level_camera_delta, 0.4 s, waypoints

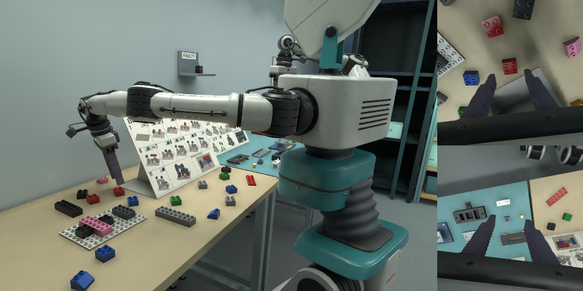R 274 145 1272, 0 100 0, -76 0 -65, 57. L -335 374 940, 21 97 13, -56 1 83, 56. Base. Camera 438, 1 25 97, 100 -4 0

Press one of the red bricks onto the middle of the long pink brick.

R500500500500500500500 L499514501500502500500
